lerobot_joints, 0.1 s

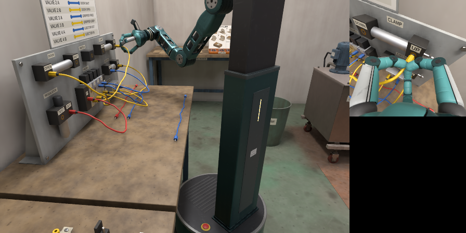R joints -3 32 91 93 -100 60, 563 254 1098, 39 86 -33, 82 -49 -30, 2, tips 0 -12 135, 4 2 130, -10 6 135. Torso joints 675. Base. Camera -690 864 1290, 71 -56 -42, -62 -78 -2
{"j1.pos": -2.7, "j2.pos": 32.3, "j3.pos": 90.9, "j4.pos": 92.6, "j5.pos": -100.5, "j6.pos": 59.7, "grip.pos": 2, "thumb_x.pos": 0.0, "thumb_y.pos": -11.8, "thumb_z.pos": 134.6, "index_x.pos": 4.1, "index_y.pos": 2.3, "index_z.pos": 130.0, "middle_x.pos": -10.2, "middle_y.pos": 5.9, "middle_z.pos": 134.7, "t1.pos": 675.0, "forward.pos": 0.0, "left.pos": 0.0, "turn_left.pos": 0.0}

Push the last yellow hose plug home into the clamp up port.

{"j1.pos": -2.9, "j2.pos": 33.0, "j3.pos": 89.8, "j4.pos": 92.4, "j5.pos": -100.3, "j6.pos": 59.2, "grip.pos": 0, "thumb_x.pos": 0.0, "thumb_y.pos": -6.3, "thumb_z.pos": 132.0, "index_x.pos": 3.3, "index_y.pos": 2.0, "index_z.pos": 130.7, "middle_x.pos": -2.7, "middle_y.pos": 1.4, "middle_z.pos": 129.7, "t1.pos": 675.1, "forward.pos": 0.0, "left.pos": 0.0, "turn_left.pos": 0.0}
